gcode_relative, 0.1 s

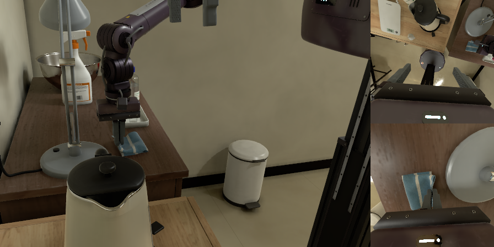R 547 -266 25, 0 0 -100, 100 7 0, 2. L 459 17 397, -8 8 -99, 16 -98 -9, 110. Camera 654 553 453, -32 -86 -41, -95 32 7

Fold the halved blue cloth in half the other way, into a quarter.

T1 G91 G1 X-1.7 Y0.0 Z0.8 A0.0 B0.0 C0.0 S2.5
